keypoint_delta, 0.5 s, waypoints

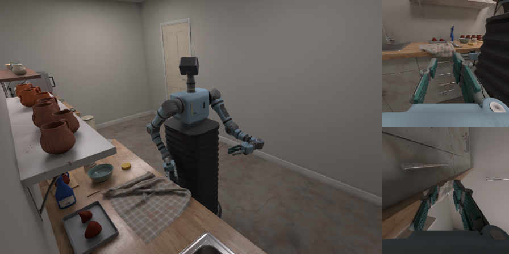R -152 818 1097, 26 14 -95, 96 -18 23, 36. L 250 686 1178, -89 0 -45, -45 0 89, 36. Camera 1678, -2 39 92, 100 4 0

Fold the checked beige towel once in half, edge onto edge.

R475529512462443497466463483 L500500500
